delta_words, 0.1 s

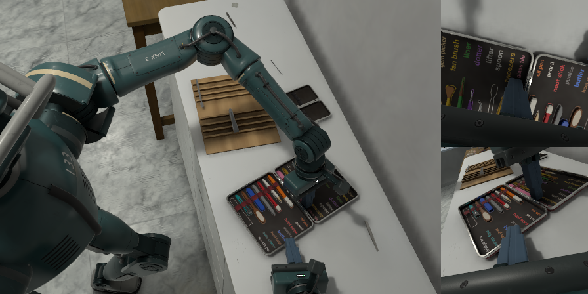R 167 931 321, -4 40 92, 100 -1 5, 0. L 219 940 432, 12 98 -17, -84 1 -54, 0. Base. Camera 1747, 1 85 53, 100 -1 0

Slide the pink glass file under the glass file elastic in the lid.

R left 1 down 4 tipnear 1 open 1 L down 1 tipaway 0 B500500500
